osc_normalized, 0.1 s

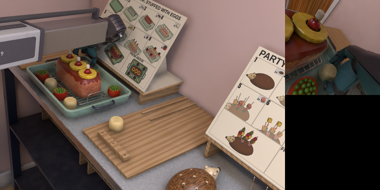R 667 419 39, 1 9 -100, -55 83 7, 50, tips 15 15 122, 24 80 123, 7 80 123, -9 32 77, -18 33 69. Base. Camera 82 -802 731, 51 69 -52, 84 -53 12

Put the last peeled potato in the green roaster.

[0.003, -0.003, 0.034, 0.000, 0.000, 0.000, -0.08, 0.000, 0.000, 0.000, 0.000, 0.000, 0.000, 0.000, 0.000, 0.000, 0.000, 0.000, 0.000, 0.002, -0.001, 0.007, 0.000, 0.000, 0.000]
